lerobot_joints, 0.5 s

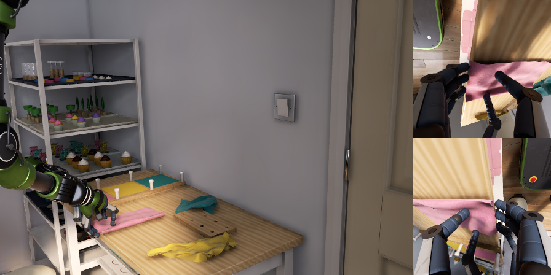R joints -43 -21 81 -80 -32 -63, 357 -52 798, 34 24 -91, -94 14 -32, 45, tips 0 -32 145, 12 31 147, -12 31 147. L joints -48 -17 78 -80 -36 -61, 360 21 797, 35 -25 -90, 94 13 32, 45, tips 0 32 145, 12 -30 146, -12 -31 147. Torso joints 802. Base. Camera -134 -1303 1383, 59 78 -21, 80 -60 -3
{"right_j1.pos": -43.0, "right_j2.pos": -20.5, "right_j3.pos": 81.2, "right_j4.pos": -80.5, "right_j5.pos": -31.9, "right_j6.pos": -62.7, "right_grip.pos": 36, "right_thumb_x.pos": 0.0, "right_thumb_y.pos": -31.7, "right_thumb_z.pos": 145.5, "right_index_x.pos": 11.5, "right_index_y.pos": 30.6, "right_index_z.pos": 146.7, "right_middle_x.pos": -11.5, "right_middle_y.pos": 30.6, "right_middle_z.pos": 146.6, "left_j1.pos": -48.3, "left_j2.pos": -17.4, "left_j3.pos": 78.4, "left_j4.pos": -79.6, "left_j5.pos": -35.9, "left_j6.pos": -60.7, "left_grip.pos": 36, "left_thumb_x.pos": 0.0, "left_thumb_y.pos": 31.9, "left_thumb_z.pos": 145.5, "left_index_x.pos": 11.5, "left_index_y.pos": -30.4, "left_index_z.pos": 146.3, "left_middle_x.pos": -11.5, "left_middle_y.pos": -30.7, "left_middle_z.pos": 147.0, "t1.pos": 802.0, "forward.pos": 0.0, "left.pos": 0.0, "turn_left.pos": 0.0}

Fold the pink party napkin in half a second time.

{"right_j1.pos": -43.0, "right_j2.pos": -19.5, "right_j3.pos": 78.0, "right_j4.pos": -83.8, "right_j5.pos": -31.6, "right_j6.pos": -58.8, "right_grip.pos": 36, "right_thumb_x.pos": 0.0, "right_thumb_y.pos": -31.6, "right_thumb_z.pos": 145.5, "right_index_x.pos": 11.5, "right_index_y.pos": 30.6, "right_index_z.pos": 146.7, "right_middle_x.pos": -11.5, "right_middle_y.pos": 30.9, "right_middle_z.pos": 146.6, "left_j1.pos": -48.4, "left_j2.pos": -16.3, "left_j3.pos": 75.2, "left_j4.pos": -82.4, "left_j5.pos": -35.7, "left_j6.pos": -57.4, "left_grip.pos": 36, "left_thumb_x.pos": 0.0, "left_thumb_y.pos": 32.6, "left_thumb_z.pos": 145.5, "left_index_x.pos": 11.5, "left_index_y.pos": -30.7, "left_index_z.pos": 146.3, "left_middle_x.pos": -11.5, "left_middle_y.pos": -31.0, "left_middle_z.pos": 147.0, "t1.pos": 802.0, "forward.pos": -0.1, "left.pos": 0.0, "turn_left.pos": 0.0}
